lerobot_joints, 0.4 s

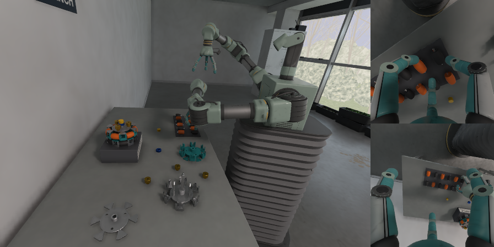R joints 134 45 -103 89 -114 140 81, 451 -294 363, 0 -1 -100, 0 100 -1, 142, tips 0 -82 147, 71 41 147, -71 41 147. L joints 79 8 -77 96 -146 127 149, 453 -35 59, 0 0 -100, -31 95 0, 62, tips 0 39 147, 34 -20 147, -33 -20 147. Torso joints 336. Base. Camera 343 962 513, 15 -90 -41, -98 -20 7
{"right_j1.pos": 134.0, "right_j2.pos": 45.4, "right_j3.pos": -103.4, "right_j4.pos": 89.3, "right_j5.pos": -113.6, "right_j6.pos": 139.6, "right_j7.pos": 81.5, "right_grip.pos": 100, "right_thumb_x.pos": 0.0, "right_thumb_y.pos": -81.8, "right_thumb_z.pos": 146.7, "right_index_x.pos": 70.7, "right_index_y.pos": 40.8, "right_index_z.pos": 146.7, "right_middle_x.pos": -70.7, "right_middle_y.pos": 40.8, "right_middle_z.pos": 146.7, "left_j1.pos": 78.8, "left_j2.pos": 7.8, "left_j3.pos": -77.5, "left_j4.pos": 96.2, "left_j5.pos": -145.5, "left_j6.pos": 127.2, "left_j7.pos": 148.7, "left_grip.pos": 44, "left_thumb_x.pos": 0.0, "left_thumb_y.pos": 39.0, "left_thumb_z.pos": 146.8, "left_index_x.pos": 34.2, "left_index_y.pos": -19.7, "left_index_z.pos": 146.9, "left_middle_x.pos": -33.5, "left_middle_y.pos": -19.8, "left_middle_z.pos": 147.0, "t1.pos": 336.4, "forward.pos": 0.0, "left.pos": 0.0, "turn_left.pos": 0.0}

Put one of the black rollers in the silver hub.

{"right_j1.pos": 134.2, "right_j2.pos": 45.3, "right_j3.pos": -103.3, "right_j4.pos": 89.3, "right_j5.pos": -113.5, "right_j6.pos": 139.8, "right_j7.pos": 81.6, "right_grip.pos": 100, "right_thumb_x.pos": 0.0, "right_thumb_y.pos": -81.8, "right_thumb_z.pos": 146.7, "right_index_x.pos": 70.7, "right_index_y.pos": 40.8, "right_index_z.pos": 146.8, "right_middle_x.pos": -70.7, "right_middle_y.pos": 40.8, "right_middle_z.pos": 146.8, "left_j1.pos": 78.8, "left_j2.pos": 8.2, "left_j3.pos": -77.5, "left_j4.pos": 96.5, "left_j5.pos": -145.5, "left_j6.pos": 127.2, "left_j7.pos": 148.6, "left_grip.pos": 44, "left_thumb_x.pos": 0.0, "left_thumb_y.pos": 39.1, "left_thumb_z.pos": 146.7, "left_index_x.pos": 34.2, "left_index_y.pos": -19.8, "left_index_z.pos": 146.8, "left_middle_x.pos": -33.5, "left_middle_y.pos": -19.9, "left_middle_z.pos": 147.0, "t1.pos": 336.4, "forward.pos": 0.1, "left.pos": 0.0, "turn_left.pos": 0.0}
